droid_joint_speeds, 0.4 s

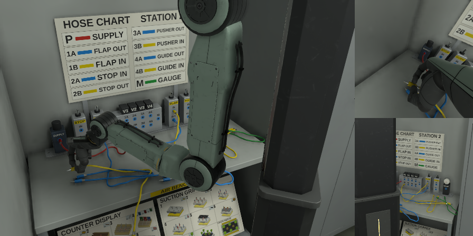R joints 13 -4 106 -4 -61 31, 566 -91 62, 17 21 -96, 78 -62 1, 0, tips 23 44 129, 27 68 131, 8 53 76, -13 51 67. Torso joints 761. Base. Camera -57 642 733, 28 -84 -46, -95 -32 0

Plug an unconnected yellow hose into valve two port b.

[0.35, 0.33, 0.06, 0.04, -0.44, -0.04, 1.00, 0.003, 0.013, -0.010, 0.002, -0.013, -0.012, 0.000, 0.002, -0.001, 0.000, 0.002, 0.000, 0.000, 0.000, 0.000, 0.000]
